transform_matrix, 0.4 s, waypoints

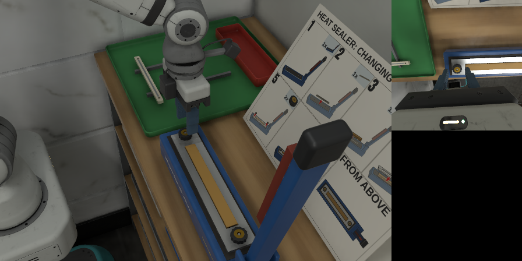R 429 -111 116, 0 0 -100, -6 -100 0, 40. Base. Camera 157 -687 717, 32 63 -70, 89 -46 -1
matrix: 0.998 -0.057 -0.003 0.429 -0.057 -0.998 -0.003 -0.111 -0.003 0.003 -1.000 0.116; gripper: 0.040
base: 0.000 0.000 0.000

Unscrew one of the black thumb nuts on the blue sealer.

matrix: 0.998 -0.056 -0.003 0.424 -0.056 -0.998 -0.003 -0.111 -0.003 0.003 -1.000 0.087; gripper: 0.034
